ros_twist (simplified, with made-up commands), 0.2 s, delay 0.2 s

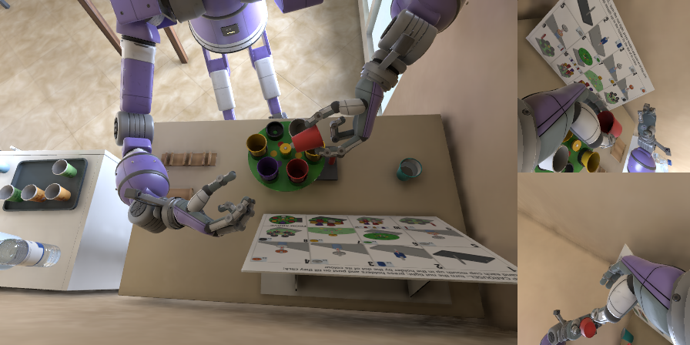R 609 -50 249, -37 90 25, 93 33 17, 49, tips 15 15 124, 23 79 125, 6 79 125, -10 40 66. L 537 119 240, 3 -98 -19, -76 -15 63, 39, tips 15 -19 125, 24 -72 126, 7 -73 126, -10 -40 64. Camera 782 16 721, -39 -4 -92, 20 97 -13

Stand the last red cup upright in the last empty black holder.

right_twist: {linear: {x: -0.002, y: -0.026, z: 0.001}, angular: {x: 0.00, y: 0.00, z: 0.00}}
right_gripper: {position: 0.049}
right_thumb: {thumb_x: 0.000, thumb_y: 0.000, thumb_z: 0.000}
right_index: {index_x: 0.000, index_y: 0.000, index_z: 0.000}
right_middle: {middle_x: 0.000, middle_y: 0.000, middle_z: 0.000}
right_ring: {ring_x: 0.000, ring_y: 0.000, ring_z: 0.000}
left_twist: {linear: {x: -0.068, y: -0.021, z: -0.023}, angular: {x: 0.54, y: -0.18, z: -0.97}}
left_gripper: {position: 0.035}
left_thumb: {thumb_x: 0.000, thumb_y: 0.000, thumb_z: 0.000}
left_index: {index_x: 0.000, index_y: 0.000, index_z: 0.000}
left_middle: {middle_x: 0.000, middle_y: 0.000, middle_z: 0.000}
left_ring: {ring_x: 0.000, ring_y: 0.000, ring_z: 0.000}
